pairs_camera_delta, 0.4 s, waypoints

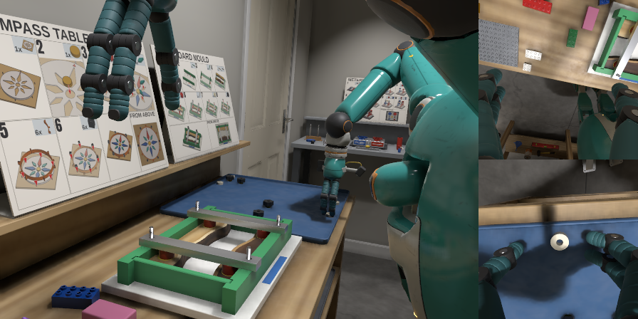R 258 136 1100, -5 98 19, -37 16 -92, 73, tips 0 -51 146, 12 40 143, -12 39 142. L -94 -60 388, -5 98 19, 20 -18 96, 126, tips 0 75 145, 12 -74 147, -12 -74 147. Base. Camera 1218, 5 -98 -19

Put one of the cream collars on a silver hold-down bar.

R: position x=-1 y=+1 z=+1 rotation rx=-0.1 ry=-0.3 rz=-0.3 grip=-25 thumb thumb_x=+0 thumb_y=+14 thumb_z=-11 index index_x=+0 index_y=-11 index_z=-12 middle middle_x=+0 middle_y=-10 middle_z=-11 | L: position x=+0 y=+0 z=+0 | base forward=+0 left=+0 turn_left=+0.0
